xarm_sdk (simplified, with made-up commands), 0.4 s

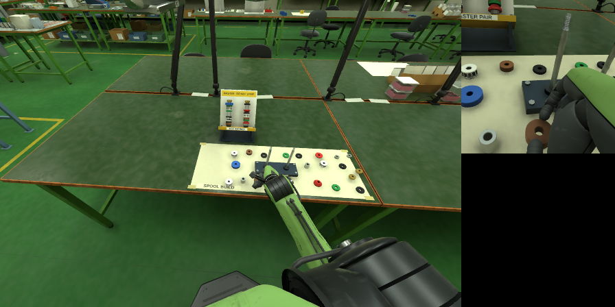R 471 -259 47, 33 29 -90, 65 -76 0, 16, tips 17 25 107, 17 67 108, 6 44 69, -10 41 61. Base. Head -18 48. Camera 125 -25 663, 64 -21 -74, -31 -95 0
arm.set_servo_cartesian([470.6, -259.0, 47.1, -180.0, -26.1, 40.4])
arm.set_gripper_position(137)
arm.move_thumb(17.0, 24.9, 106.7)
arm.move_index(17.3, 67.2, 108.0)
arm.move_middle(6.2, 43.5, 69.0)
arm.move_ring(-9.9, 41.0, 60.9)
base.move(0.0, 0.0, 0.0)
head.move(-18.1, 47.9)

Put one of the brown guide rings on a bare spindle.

arm.set_servo_cartesian([496.8, -309.1, 121.9, -179.8, -26.2, 26.9])
arm.set_gripper_position(6)
arm.move_thumb(17.0, 30.8, 104.1)
arm.move_index(18.4, 59.0, 105.1)
arm.move_middle(6.2, 43.5, 64.2)
arm.move_ring(-9.9, 42.0, 57.9)
head.move(-18.0, 47.8)
